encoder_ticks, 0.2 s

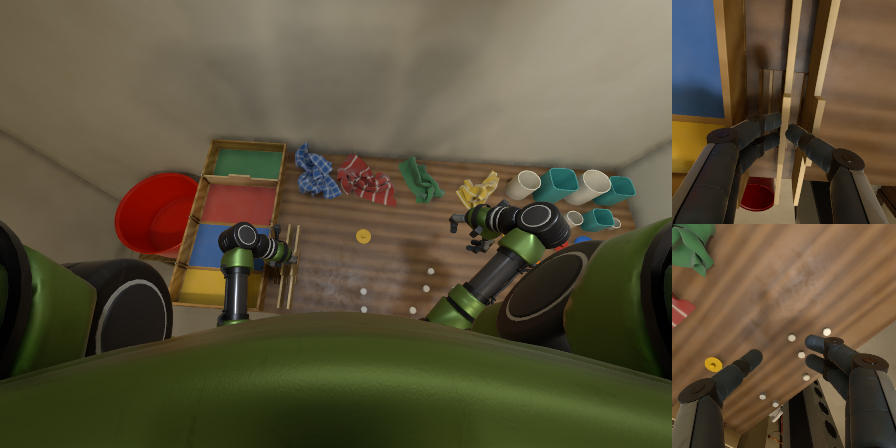R joints 44 -14 128 43 -108 107, 329 -361 216, 0 0 -100, -71 -71 0, 45, tips 0 -32 146, 12 30 147, -12 30 147. L joints 6 -25 113 39 -95 81, 290 173 76, 0 0 -100, -7 -100 0, 1, tips 0 9 144, 12 -9 146, -12 -9 146. Torso joints 762. Base. Head 0 69. Camera 87 0 942, 36 0 -93, 0 -100 0
2548,1892,3509,2533,819,3267,45,0,-32,146,12,30,147,-12,30,147,2115,1761,3338,2496,969,2968,1,0,9,144,12,-9,146,-12,-9,146,762,0,0,2048,2048,2831

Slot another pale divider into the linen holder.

2548,1892,3509,2533,819,3267,45,0,-32,146,12,30,147,-12,30,147,2115,1758,3353,2497,959,2977,0,0,-14,131,12,10,137,-12,11,137,762,0,0,2048,2048,2830
